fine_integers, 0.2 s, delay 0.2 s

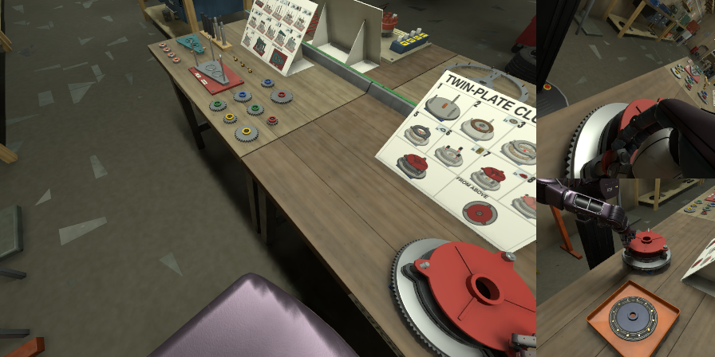R 395 -250 973, -1 0 -100, -20 98 0, 11, tips 12 27 104, 20 49 105, 5 52 105, -8 34 48, -18 34 44. Base. Head 50 55. Camera 97 52 1432, 37 44 -82, 77 -64 0
39546,-25016,97330,3175,-31144,-31,1083,1201,2676,10401,2013,4880,10486,498,5158,10523,-794,3428,4781,-1763,3374,4366,0,0,0,8721,9583

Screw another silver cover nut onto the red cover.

39416,-24971,97386,-7714,-30335,-59,0,1390,3798,9996,1913,4480,10386,502,4571,10226,-892,3513,4707,-1762,3480,4277,-2,-6,-3,8717,9584
